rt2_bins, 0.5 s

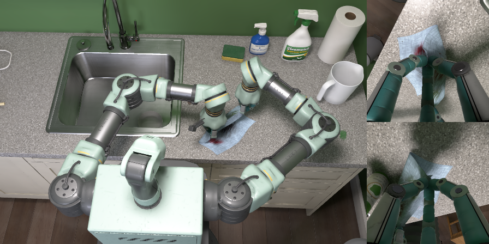R 483 -298 987, 0 0 -100, -78 -62 0, 0, tips 0 -8 148, 5 6 147, -6 6 147. L 380 -174 989, 0 0 -100, 39 92 0, 1, tips 0 8 147, 8 -4 147, -7 -5 147. Camera -235 -117 2169, 48 4 -88, 4 -100 -2

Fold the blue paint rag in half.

0 114 116 100 128 128 128 227 128 128 128 128 128 128 128 128 128 115 116 100 128 128 128 230 128 128 128 128 128 128 128 128 128
